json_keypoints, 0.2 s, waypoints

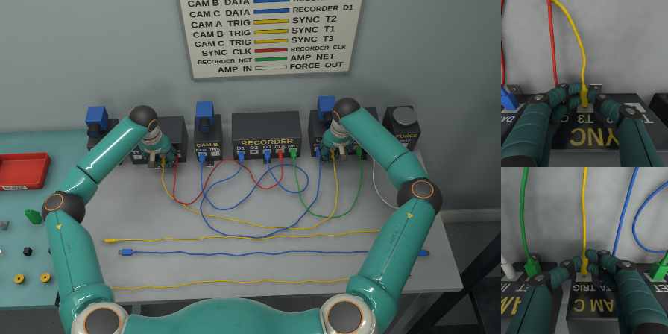R 665 -307 827, 14 1 -99, -7 100 0, 4, tips 0 -11 146, 12 9 147, -12 10 147. L 667 212 826, 14 -1 -99, 6 100 0, 5, tips 0 11 145, 12 -11 146, -12 -11 146. Base. Camera -140 -69 1913, 58 1 -81, -2 -100 -3
{"right": {"points": [648.1, -307.4, 946.1, 665.6, -318.5, 827.3, 663.9, -295.0, 827.2], "thumb": [0.0, -11.4, 145.7], "index": [11.5, 8.8, 147.2], "middle": [-11.5, 9.6, 146.6]}, "left": {"points": [649.7, 213.3, 944.9, 667.3, 224.6, 826.1, 665.8, 199.6, 826.2], "thumb": [0.0, 11.2, 144.8], "index": [11.5, -11.1, 145.9], "middle": [-11.5, -10.7, 146.2]}, "base": [0.0, 0.0, 0.000]}

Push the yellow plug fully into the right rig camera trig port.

{"right": {"points": [657.2, -310.7, 948.2, 673.4, -318.9, 829.2, 672.0, -299.0, 829.3], "thumb": [0.0, 10.7, 134.3], "index": [11.5, -9.5, 138.7], "middle": [-11.5, -7.3, 139.1]}, "left": {"points": [657.6, 213.0, 946.9, 675.0, 221.9, 828.1, 674.0, 201.9, 828.2], "thumb": [0.0, -8.6, 134.5], "index": [11.5, 4.1, 139.4], "middle": [-11.5, 4.0, 139.3]}, "base": [0.2, -0.3, 0.000]}
